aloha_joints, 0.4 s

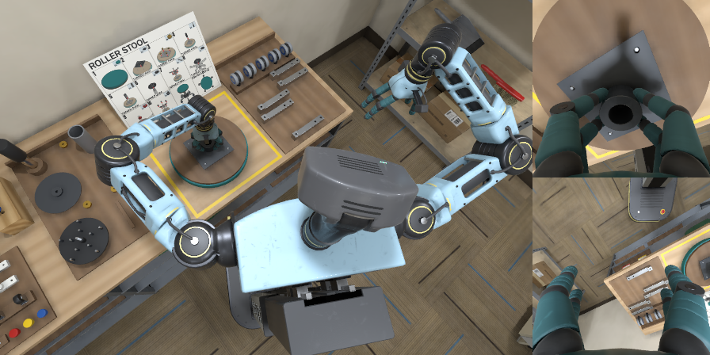R joints 116 71 -82 113 -68 115 138, 377 -303 1192, 0 0 -100, 0 100 0, 112, tips 19 -66 131, 19 66 131, -19 66 131, -19 -66 131. L joints 90 43 -114 92 -91 66 -40, 493 211 861, -1 0 -100, 1 -100 0, 31, tips 19 23 130, 19 -24 131, -19 -23 131, -19 22 131. Torso joints 731. Base. Camera -24 165 1861, 33 -14 -93, -16 -98 9
[1.563, 0.745, -1.985, 1.600, -1.586, 1.154, -0.701, 0.27, 0.019, 0.023, 0.130, 0.019, -0.024, 0.131, -0.019, -0.023, 0.131, -0.019, 0.022, 0.131, 2.022, 1.241, -1.438, 1.980, -1.185, 2.013, 2.408, 1.00, 0.019, -0.066, 0.131, 0.019, 0.066, 0.131, -0.019, 0.066, 0.131, -0.019, -0.066, 0.131, 0.731, 0.000, 0.000, 0.000]

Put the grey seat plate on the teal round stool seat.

[1.541, 0.734, -1.990, 1.583, -1.599, 1.134, -0.700, 0.14, 0.018, 0.004, 0.123, 0.020, 0.008, 0.117, -0.018, 0.008, 0.117, -0.018, -0.008, 0.117, 2.022, 1.243, -1.437, 1.982, -1.185, 2.012, 2.408, 1.00, 0.019, -0.066, 0.131, 0.019, 0.066, 0.131, -0.019, 0.066, 0.131, -0.019, -0.066, 0.131, 0.732, 0.000, 0.000, 0.000]
